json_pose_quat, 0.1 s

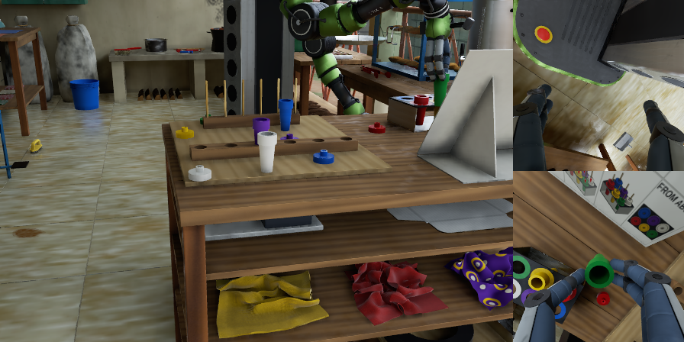R 683 -17 975, 17 3 -98, 31 -95 2, 32, tips 0 -25 145, 12 24 146, -12 24 146. L 37 206 525, -38 -14 -91, -86 -31 41, 126, tips 0 75 145, 12 -74 147, -12 -74 146. Base. Camera 1486 -1169 1179, -76 55 -33, 58 81 1
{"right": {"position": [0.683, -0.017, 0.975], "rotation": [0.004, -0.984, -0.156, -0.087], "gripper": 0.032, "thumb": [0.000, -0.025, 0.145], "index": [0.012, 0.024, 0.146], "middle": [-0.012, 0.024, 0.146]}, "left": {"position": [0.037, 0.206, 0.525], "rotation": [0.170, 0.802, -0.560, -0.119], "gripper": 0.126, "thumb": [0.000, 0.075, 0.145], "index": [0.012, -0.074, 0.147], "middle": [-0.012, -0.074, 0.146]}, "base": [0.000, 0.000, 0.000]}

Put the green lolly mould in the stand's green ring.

{"right": {"position": [0.667, 0.056, 0.984], "rotation": [0.013, -0.972, -0.219, -0.079], "gripper": 0.017, "thumb": [0.000, -0.016, 0.143], "index": [0.012, 0.017, 0.144], "middle": [-0.012, 0.017, 0.145]}, "left": {"rotation": [0.171, 0.802, -0.560, -0.118]}}
